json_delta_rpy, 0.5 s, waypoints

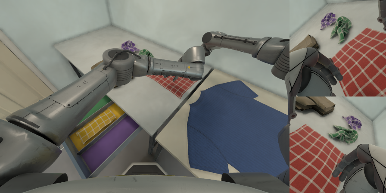R 793 -310 896, 0 1 -100, 67 74 0, 36, tips 14 24 134, 25 77 135, 7 77 135, -12 78 132. L 668 -176 898, 0 0 -100, -80 -60 0, 36, tips 14 -24 134, 25 -77 135, 6 -77 135, -11 -78 132. Base. Head 0 52. Camera 133 -3 1374, 62 0 -79, 0 -100 0

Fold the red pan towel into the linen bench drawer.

{"right": {"position": {"x": 0.8, "y": -4.4, "z": -77.5}, "rotation": {"roll": 0.3, "pitch": -0.2, "yaw": 1.8}, "thumb": {"thumb_x": 0.0, "thumb_y": 0.4, "thumb_z": 0.0}, "middle": {"middle_x": 0.0, "middle_y": 0.1, "middle_z": 0.0}, "ring": {"ring_x": 0.0, "ring_y": 0.3, "ring_z": 0.0}}, "left": {"position": {"x": -1.5, "y": -7.3, "z": -79.4}, "rotation": {"roll": 0.3, "pitch": -0.2, "yaw": 2.5}, "thumb": {"thumb_x": 0.0, "thumb_y": -0.3, "thumb_z": -0.4}, "index": {"index_x": 0.0, "index_y": -0.1, "index_z": 0.0}, "middle": {"middle_x": 0.0, "middle_y": -0.1, "middle_z": 0.0}, "ring": {"ring_x": 0.0, "ring_y": -0.1, "ring_z": 0.0}}, "base": {"forward": 0.1, "left": 0.0, "turn_left": 0.0}}
